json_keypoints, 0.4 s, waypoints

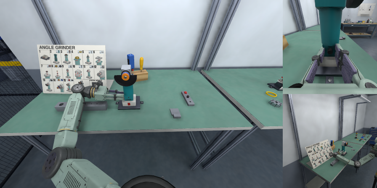R 714 211 74, 19 -97 -14, -98 -19 0, 32. Base. Head 9 39. Camera 241 13 482, 77 12 -63, 15 -99 0
{"arm": {"points": [691.8, 327.8, 91.0, 739.7, 216.0, 74.2, 689.1, 206.3, 74.1]}, "base": [0.0, 0.0, 0.000], "head": [0.149, 0.679]}

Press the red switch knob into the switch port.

{"arm": {"points": [695.2, 341.2, 95.8, 741.7, 229.3, 76.5, 690.9, 219.9, 77.3]}, "base": [0.0, -0.1, 0.000]}
